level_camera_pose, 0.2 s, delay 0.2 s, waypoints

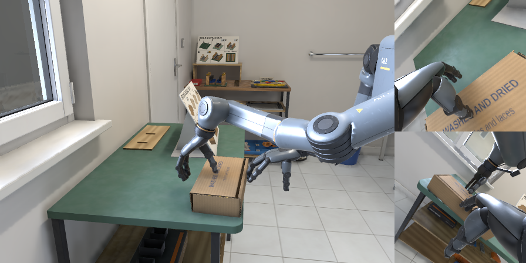R 224 445 901, -27 96 5, -96 -27 7, 96, tips 17 -13 122, 29 106 123, 6 107 124, -18 107 121. L 8 421 935, 28 96 -5, 92 -28 -27, 82, tips 16 2 124, 28 -96 125, 6 -96 125, -17 -96 121. Base. Camera 489, 0 29 96, 100 1 0
R556611475473596505404473507096t500500500i500500500m500500500r500500500 L502605484528596495592472473082t500500500i500500500m500500500r500500500 B500500500

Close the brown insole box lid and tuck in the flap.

R551613473471596506405471506095i500501500m500499500 L505606484528596495592472473082r500499500
